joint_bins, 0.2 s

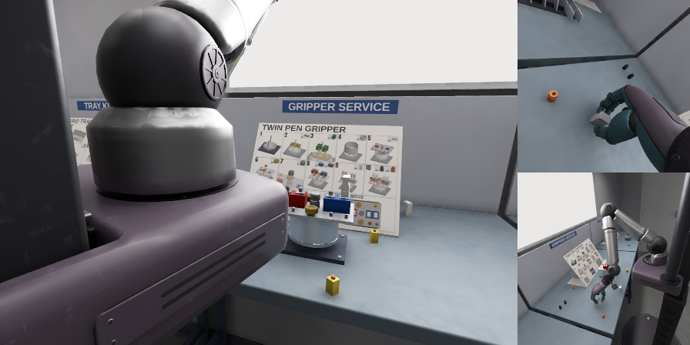R joints -18 55 37 130 28 -41 -46, 287 320 30, 0 0 -100, 65 76 0, 21, tips 15 29 125, 24 65 126, 6 65 125, -10 40 66, -21 39 60. Torso joints 786. Base. Camera -107 -240 311, 78 58 -23, 60 -80 1

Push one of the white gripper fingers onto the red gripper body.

128 131 127 127 126 127 129 32 128 129 128 128 126 128 128 126 128 128 128 128 128 128 128 128 128 128 128
